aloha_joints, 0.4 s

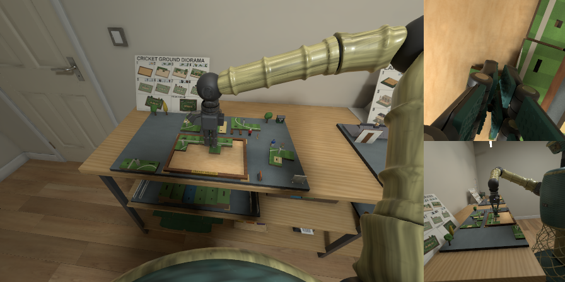R joints 124 35 61 118 -68 -71 -4, 621 -66 65, 0 0 -100, 97 -24 0, 6. Torso joints 505. Base. Head -7 42. Camera 133 -11 510, 74 -9 -67, -12 -99 0
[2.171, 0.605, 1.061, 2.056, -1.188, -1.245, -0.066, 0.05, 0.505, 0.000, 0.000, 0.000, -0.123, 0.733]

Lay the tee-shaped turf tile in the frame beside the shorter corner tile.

[2.164, 0.600, 1.055, 2.049, -1.194, -1.237, -0.068, 0.00, 0.505, 0.000, 0.000, 0.000, -0.121, 0.733]
